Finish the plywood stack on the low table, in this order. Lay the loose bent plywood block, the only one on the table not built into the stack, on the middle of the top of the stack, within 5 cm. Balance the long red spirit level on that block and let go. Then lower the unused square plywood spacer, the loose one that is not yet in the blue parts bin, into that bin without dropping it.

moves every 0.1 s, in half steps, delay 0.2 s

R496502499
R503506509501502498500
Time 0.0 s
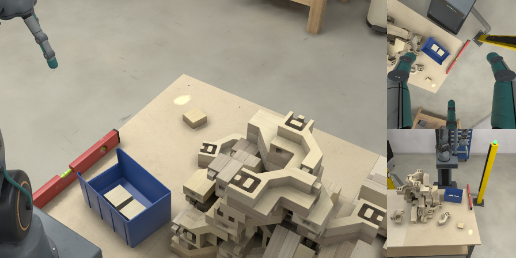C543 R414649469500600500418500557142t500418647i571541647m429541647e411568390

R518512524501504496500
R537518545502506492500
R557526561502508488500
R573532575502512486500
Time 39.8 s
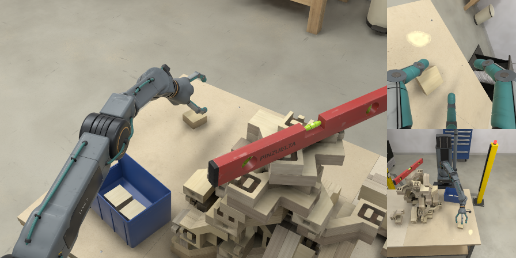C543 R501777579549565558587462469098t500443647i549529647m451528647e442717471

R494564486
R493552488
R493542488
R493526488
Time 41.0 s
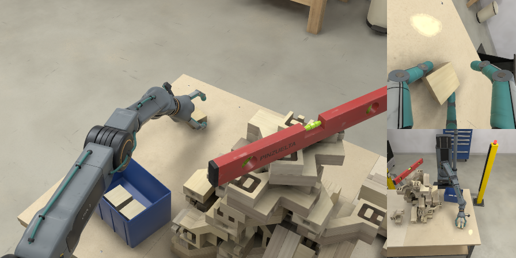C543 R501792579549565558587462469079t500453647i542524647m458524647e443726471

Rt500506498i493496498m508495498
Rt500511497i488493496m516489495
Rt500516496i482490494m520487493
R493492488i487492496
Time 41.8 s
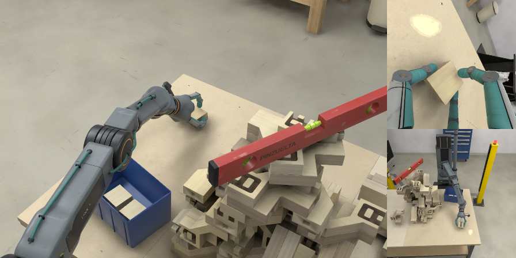C543 R501791578549565558587462469051t500460646i518510641m470525645e443725471

R495444490
R495446490
R493454489m514476492
R495470490
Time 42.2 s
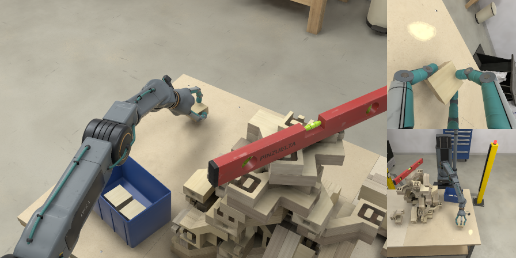C543 R501784579549565558587462469048t500461646i515509641m469525646e442719471

R495484490
hold
Rm514476493
hold
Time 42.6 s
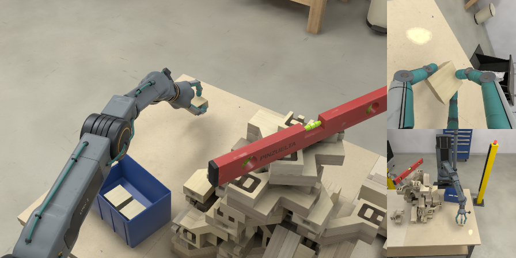C543 R501778579549565558587462469048t500461647i515508641m468524646e442715470

hold
Rm513476493
hold
hold
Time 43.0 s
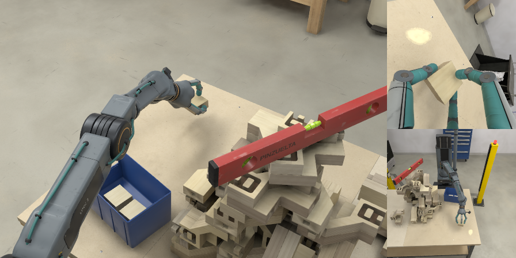C543 R501777579549565558587462469049t500461647i515508641m468524647e442715470

hold
R493488489501498502500
R491474489503492505500
R486456490502486507500m514476493
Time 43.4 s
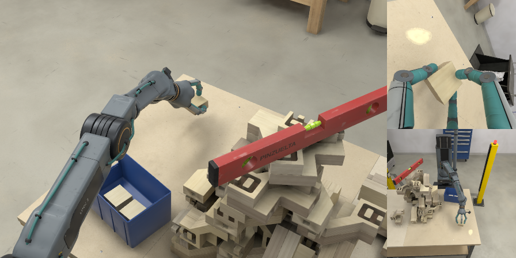C543 R501777579549565558587462469049t500460647i515508641m467523647e442715470

R482444490502480507500
R477432487502474507500
R474424484503472505500
R471422479504470501500
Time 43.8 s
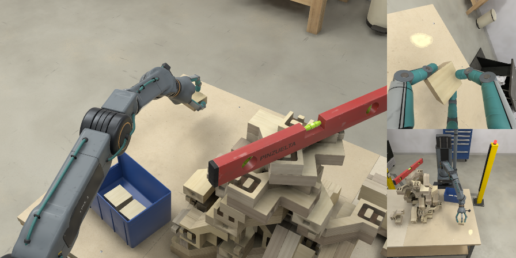C543 R499770579541566563591466476049t500460647i515508641m466523647e444705468

R468426475502472499500
R467430471501474498500
R466432467500474500500
R464436462500474500500
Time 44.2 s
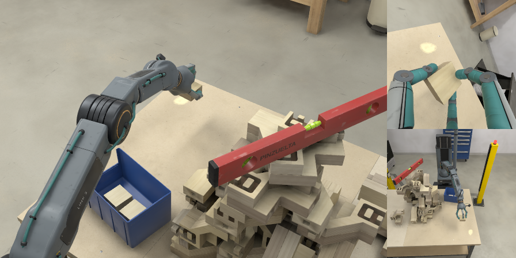C543 R496759577531565569594467489049t500460647i515508641m466522647e444694463

R462438459500474500500
R459442456498474499500
R458446452498474499500
R456454445498474499500
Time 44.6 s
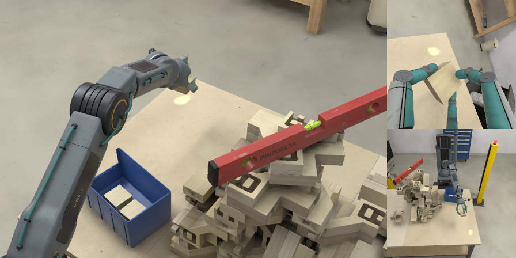C543 R491748571521565573594467503049t500460647i515508641m466522647e444681456

R456460438500474500500
R454464432499472502500
R452470425499470502500
R447478419498470499500
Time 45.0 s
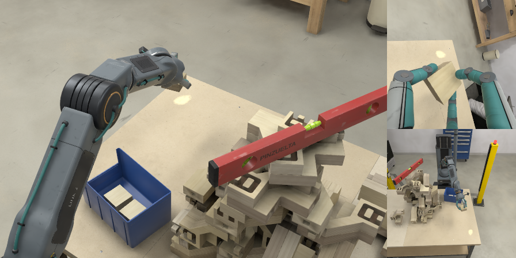C543 R484740563510565575593467516049t500460647i515508641m466522647e442669448

R445488412498468499500
R441498407500468500500
R439508400500466500500
R435518392500466500500
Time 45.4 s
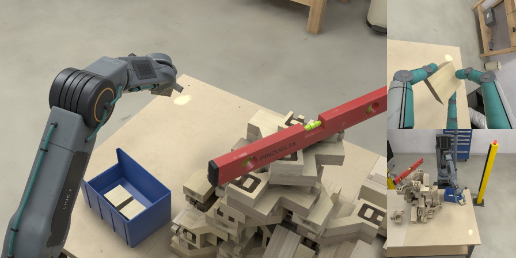C543 R475735548496566575588467534049t500460647i515508641m466522647e440657436

R435528386500466500500
R432536381499468502500
R431542376499468502500
R433548377500470500500
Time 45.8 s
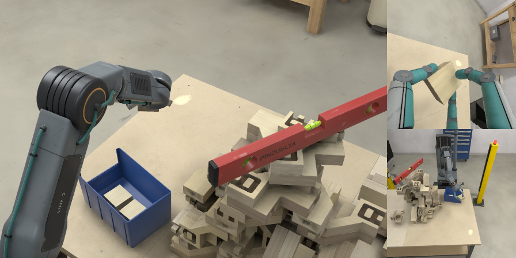C543 R465738531482565574580466549049t500460647i515508641m466522647e438650427

R433552379500472500500
R436554386500476500500
R442554396498478499500
R450550411498482499500
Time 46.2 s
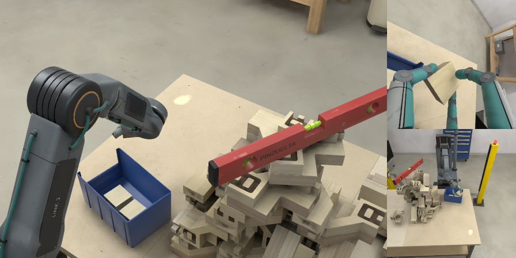C543 R455744513472565571573466560049t500460647i515508641m466522647e438646421

R459544429498484501500
R469534451
R479524466498492501500
R487514481
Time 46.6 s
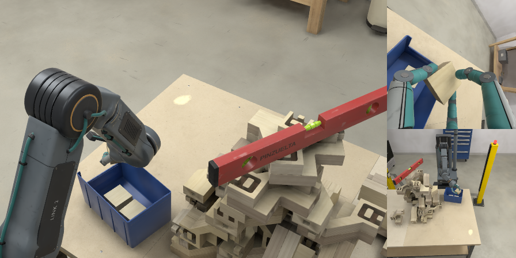C543 R446753497464565567565466568049t500460647i515508641m465522647e439645418

hold
R495504496
hold
hold
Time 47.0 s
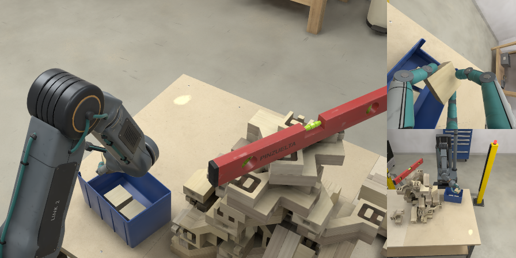C543 R445755494462565565564467570049t500460647i515508641m465522647e439645418

hold
hold
hold
R495504503
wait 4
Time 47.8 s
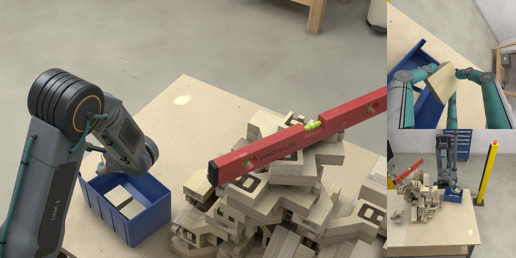C543 R444755494462566565564468570049t500460647i515508641m465522647e439646418

R498524499505500497500
R500550500509500497500
R500580500509498497500
R498596499507500496500
R496602499
